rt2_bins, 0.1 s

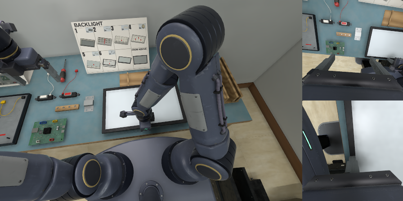R 260 -12 51, -3 0 -100, 100 -1 -3, 0. L 388 340 334, 0 0 -100, 0 -100 0, 110. Base. Head -8 62. Camera 36 -8 736, 47 -7 -88, -15 -99 0

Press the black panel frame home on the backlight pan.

0 128 128 126 128 128 128 252 128 128 128 128 128 128 0 128 128 128 128 128
